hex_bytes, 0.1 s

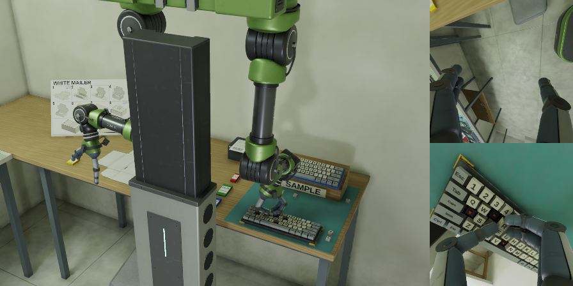R 218 1103 1499, 7 100 2, 95 -7 29, 10, tips 0 -13 129, 12 14 131, -12 14 131. L -516 957 1603, -33 93 14, 67 33 -67, 126, tips 0 75 145, 12 -74 147, -12 -74 147. Base. Camera 1933, 0 47 89, 100 0 0

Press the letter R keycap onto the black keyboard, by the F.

800800800800800800DFD8007E47F380081D7F580081D7F5800800800800800800000800800800800800800800800800800800800
